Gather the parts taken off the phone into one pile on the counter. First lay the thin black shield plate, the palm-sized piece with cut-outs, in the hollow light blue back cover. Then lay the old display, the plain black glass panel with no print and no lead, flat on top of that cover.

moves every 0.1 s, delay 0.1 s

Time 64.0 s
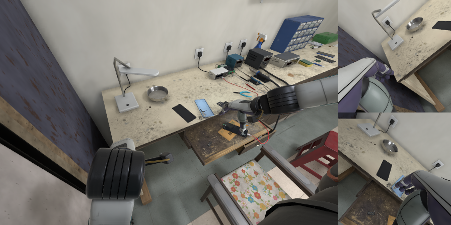C545 R565609346500600500457500590093t515490622i521603619m504605623r487605619l472601598e621505285 L472601296500600499543499410093t515510622i521397619m504395623r487394619l472399598e463612221

hold
R500499500 Le496501502
L500503500e487503505
Re499499498 L500506500e486506505
Re498499497 L499509499e493509503
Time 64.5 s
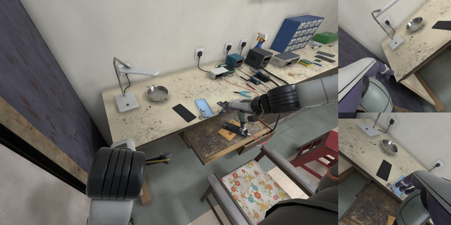C545 R565609346500600500457500590093t515490622i521603619m504605623r487605619l472601598e621504284 L472601296500600499543499410093t515510622i521397619m504395623r487394619l472399598e460612222

Re496499497 L500512499e498513502
R500499499e495498496 L500514499e500515501
Re494498496 L500516500e500517501
Re493497495 L500518500e500518501
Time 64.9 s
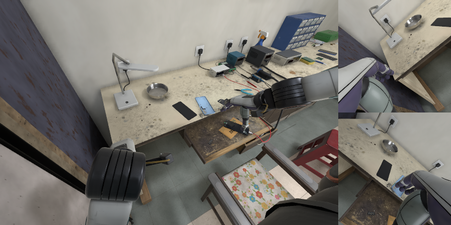C545 R565603345500600500457500590093t515490622i521603619m504605623r487605619l472601598e619498283 L472601296500600499543499410093t515510622i521397619m504395623r487394619l472399598e458612223

Re491497495 L500520500e500520500
Re490496495 L500520500e501521500
Re489496494 L500520499e500521500
Re488496494 L500520499e500521500
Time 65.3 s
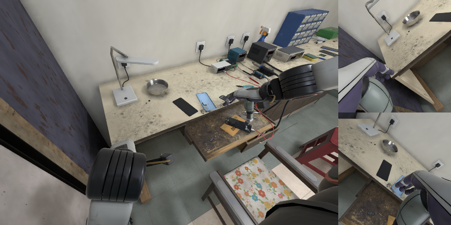C545 R565594345500600500457500590093t515490622i521603619m504605623r487605619l472601598e616488281 L473601296500600499543499410093t515510622i521397619m504395623r487394619l472399598e458611222

Re487496494 L500520500e500521501
Re486496494 L500518500e500520502
Re486497495 L500516500e500518501
Re488497496 L500515500e501515500
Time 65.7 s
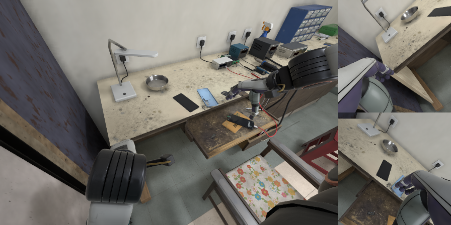C545 R565585345500600500457500590093t515490622i521603619m504605623r487605619l472601598e611478278 L473601295500600499543499410093t515510622i521397619m504395623r487394619l472399598e459611222

Re489498496 L500513500e501513500
R500501499e491499497 L500510499e501510500
Re494500498 L500506499e500507500
R500500500 L500503500e500503500
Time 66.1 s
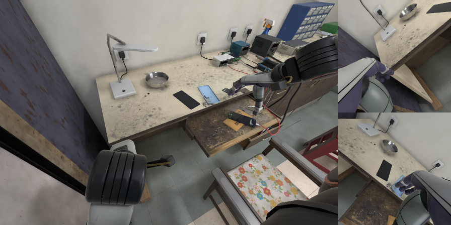C545 R566580344500600500457500590093t515490622i521603619m504605623r487605619l472601598e606472276 L473601295500600499543499410093t515510622i521397619m504395623r487394619l472399598e459612222

hold
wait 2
Rm500499500
Ri498500500m500488501r500493502l500499501
Ri496500500m500458493r500469502l501484506
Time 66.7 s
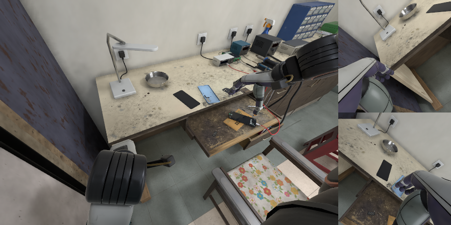C545 R566579344500600500457500590093t515490622i521603619m504605623r487605619l472601598e605471275 L473601295500600499543499410093t515510622i521397619m504395623r487394619l472399598e459612222

Ri495500500m501445481r502440484l505455503
Rm502451469r503438461l508440484
Rr501460458l508453470
Rm501490486r501487474l505477474
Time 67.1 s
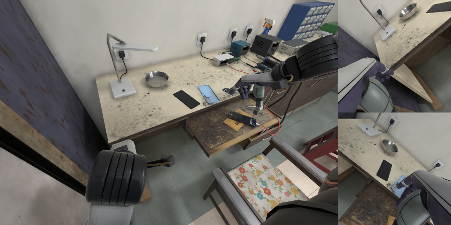C545 R566579344500600500457500590071t515490622i516603619m505549606r489545606l476557601e605471275 L473601295500600499543499410093t515510622i521397619m504395623r487394619l472399598e459612222

Rm501495492l503492484
Rm500497494r501500498l502498496
R500500500t500504500i500497501r501499499l502499494
R500500501t500507500i499494502
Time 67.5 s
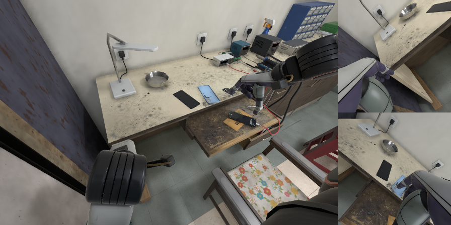C545 R566579344500600500457500590065t515490622i516603619m506537589r491532579l480533575e605471275 L473601295500600499543499410093t515510622i521397619m504395623r487394619l472399598e459612222

R501500501t500510500i499491502
R501500501t500510500i499490503
R500500500t500510496i500491498
Rt500511489i500491493
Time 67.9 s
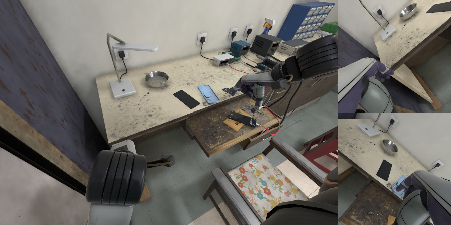C545 R566580345500600500457500590050t515500622i515594621m506536587r492531578l481533571e605471276 L473601295500600499543499410093t515510622i521397619m504395623r487394619l472399598e459612222

Rt500510487i500491488
Rt501509489i501492488
R501499502i501496493
R502499507502501500500t500501499i500499500
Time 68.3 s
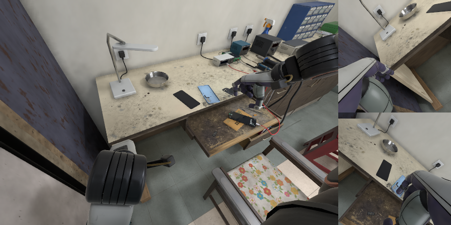C545 R566580345500600500457500590030t516514609i515582610m506536587r492531578l481533571e605471276 L473601295500600499543499410093t515510622i521397619m504395623r487394619l472399598e459612222

R505499515504503500500t500505499i500495499m501499497r500500498l501499499
R509498524505505500500t500501500i501499497m500500499r500500499l501500500
R511497532507507501500t500503499i500498499m500500499l501500500
R513497540509510501500t500498500i500502498m500501501r500500501l500500501
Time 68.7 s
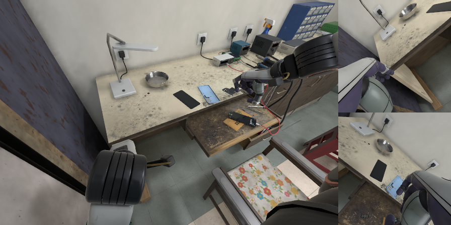C545 R568579351500600505460496592023t516518607i516577607m506536586r492531577l482532570e608475277 L473601295500600499543499410093t515510622i521397619m504395623r487394619l472399598e459613222

R517496546510512502500
R520495550510514503500i500501498
R522495552510517503500e519544511
R525496553510519504500e518551512
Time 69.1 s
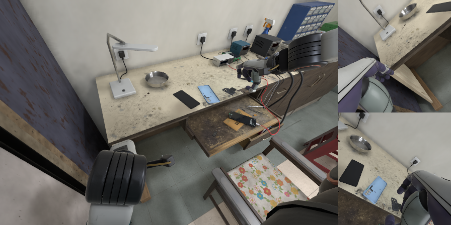C545 R575577371499598518477482596026t516517607i516579606m506537586r492531578l481532571e615488281 L473601295500600499543499410093t515510622i521397619m504395623r487394619l472399598e459612222

R527499552509520505500e514555515
R527502550508522506500e508554518
R526506545506524507500e503555519
R525511539503524508500e498555520
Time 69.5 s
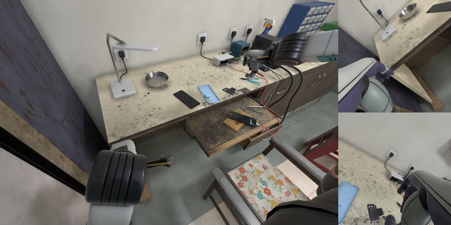C545 R587577394499595530508470595026t516517607i516579605m506537586r492531578l481532571e621510287 L473601295500600499543499410093t515510622i521397619m504395623r487394619l472399598e459612222

R522517534501523509500
R517522528499523509500
R511526521497522509500
R505529516495520509500
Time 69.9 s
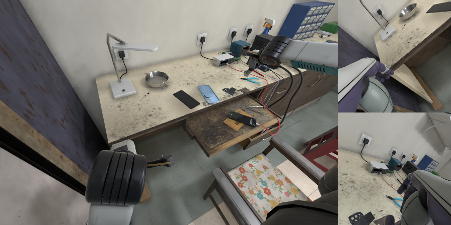C545 R596584409497595532544473586026t516517607i516579605m506537586r492531578l481532571e618532296 L473601295500600499543499410093t515510622i521397619m504395623r487394619l472399598e459612222

R501531511494518508500
R496529507493515508500
R493527504493513507500
R491523501493510506500
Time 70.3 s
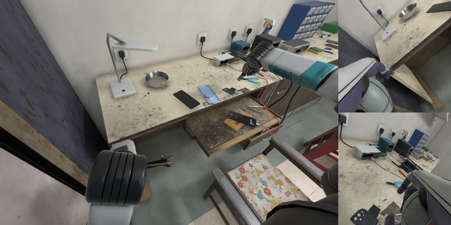C545 R597597414492597524568488572026t516517607i516579605m506537586r492531578l481532571e609548304 L473601295500600499543499410093t515510622i521397619m504395623r487394619l472399598e459612222

R491519500494508504500
R493513499496506503500
R495508499498503502500e492509504
R498503499499501501500
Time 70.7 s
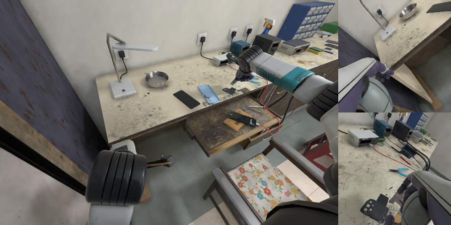C545 R594606414487598517577500564026t516517607i516579605m506537586r492531578l481532571e602554309 L473601295500600499543499410093t515510622i521397619m504395623r487394619l472399598e459612222

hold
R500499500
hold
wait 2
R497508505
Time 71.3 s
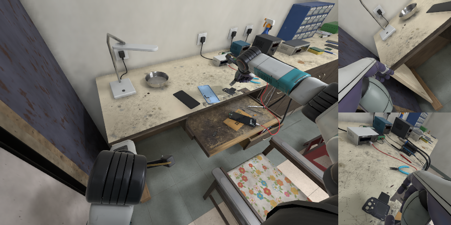C545 R593607414486598516578501563026t516517607i516579605m506537586r492531578l481532571e601556310 L473601295500600499543499410093t515510622i521397619m504395623r487394619l472399598e459613222

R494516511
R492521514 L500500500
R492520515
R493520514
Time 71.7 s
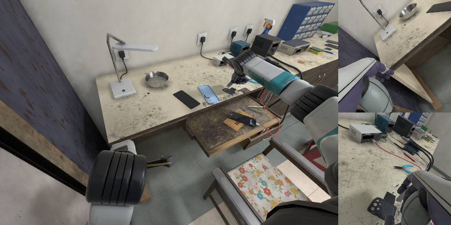C545 R591613418486598515578501563026t516517607i516579605m506537586r492531578l481532571e595560313 L473601295500600499543499410093t515510622i521397619m504395623r487394619l472399598e459612222

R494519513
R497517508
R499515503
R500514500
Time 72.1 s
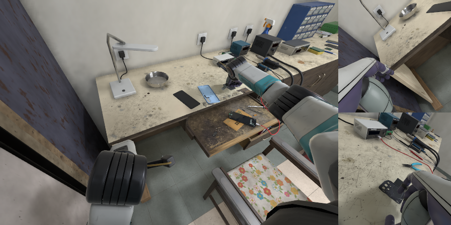C545 R589621423486598515578501563026t516517607i516579605m506537586r492531578l481532571e586563318 L473601295500600499543499410093t515510622i521397619m504395623r487394619l472399598e459612221

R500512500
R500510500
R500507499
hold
